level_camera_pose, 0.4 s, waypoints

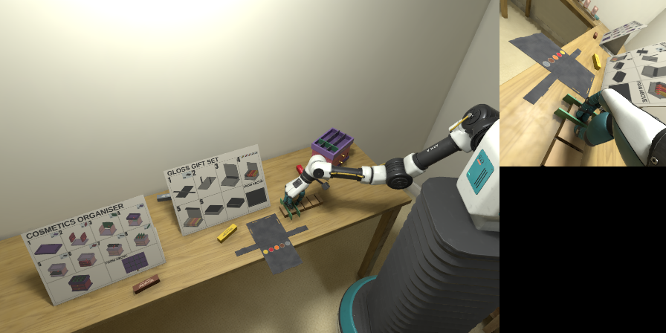R 179 1163 956, -1 100 0, -92 -1 -39, 14, tips 15 32 124, 24 61 125, 6 61 125, -10 40 66, -22 39 59. Base. Camera 1981, -1 69 72, 100 2 0
R545791489499600500408499461014t500500500i500500500m500500500r500500500l500500500 B500500500

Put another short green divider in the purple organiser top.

R545791489499600500408499462002t500506500i500493500m500493500
